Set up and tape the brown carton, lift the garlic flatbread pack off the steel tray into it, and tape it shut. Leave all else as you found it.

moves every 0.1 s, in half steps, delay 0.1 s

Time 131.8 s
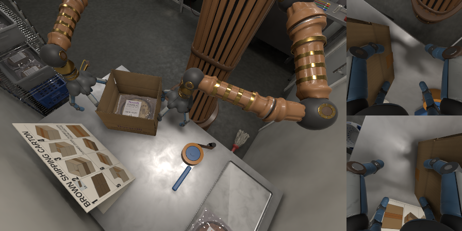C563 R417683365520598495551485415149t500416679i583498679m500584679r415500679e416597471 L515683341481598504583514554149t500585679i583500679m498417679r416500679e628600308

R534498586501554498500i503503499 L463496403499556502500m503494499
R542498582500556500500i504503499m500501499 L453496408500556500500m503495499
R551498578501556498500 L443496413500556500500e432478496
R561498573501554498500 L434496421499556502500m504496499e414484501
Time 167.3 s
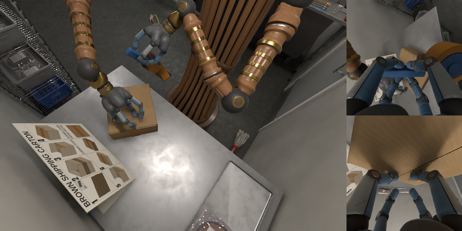C563 R469674329552579468585457531050t500466678i536500679m500536679r464500678e418587450 L470638400429566475512546588023t500522676i519505674m495480674r480494675e571632340

L444512600458526521500t496474481e429484541
L450532589445530517500t496474481r529525477e434468532
L452544581435532514500t496475482e428454530
L454550576429530512500t496475482e423450539
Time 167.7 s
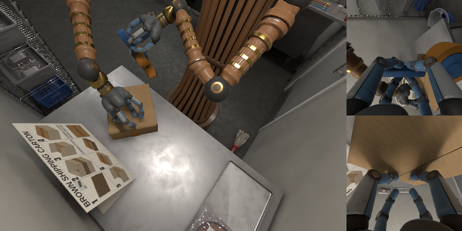C563 R469674329552579468585457531050t500466678i536500679m500536679r464500678e418587450 L457642421415544470518576562023t500522675i519505674m495480674r480494675e553626349

Ri518496506 L452552573428526511500t496475482e418450556
L450550573426520511500t496474482e416456575
L454544568431514508500t496474482e425466586
Rt500486504 L461538559439510507500t496474482e441476584
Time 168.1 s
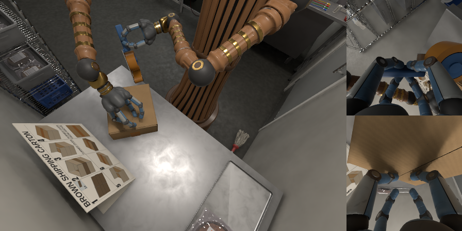C563 R469674329552579468585457531050t500466678i535500679m500536679r464500678e418587450 L445652439407518468516598509023t500522675i519505674m495480674r480494675e535617366

Ri518496505 L472536537453506504500t496475482e459484565
L485538514465502500500t496475482
L496540493474500496500t496475482
L504544480482500497500t496475482
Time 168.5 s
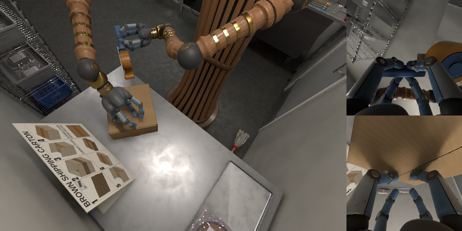C563 R469674329552579468584457531051t500465678i535500679m500536679r464500678e419587450 L440661446406505468513596476023t500522675i519505674m495480674r480494675e530616377

L505534483489502496500t496475482
L503514490t496475482
Lt496475482
Ri519496505 Lt496475483
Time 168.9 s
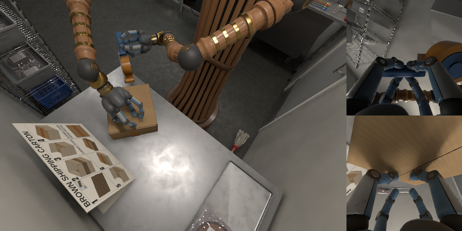C563 R469674329552579468585457531050t500465678i535500679m500536679r464500678e419587450 L440667444405504468514595471023t500522675i519505674m495480674r480494675e531618376

Rt500487505 L502496499496498499500t496475483
L502498499t496475483
L503500497498502499500t496475483e496492499
L505506485499506502500t496475483e503490482
